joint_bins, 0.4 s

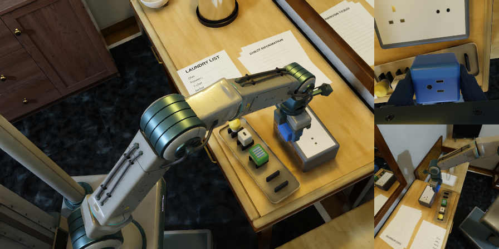R joints -22 39 14 85 -10 58 16, 555 296 196, 0 0 -100, 38 -93 0, 54. Torso joints 511. Camera 431 -236 1152, -15 51 -85, 99 1 -17

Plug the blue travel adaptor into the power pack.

131 137 141 115 117 136 79 101 128
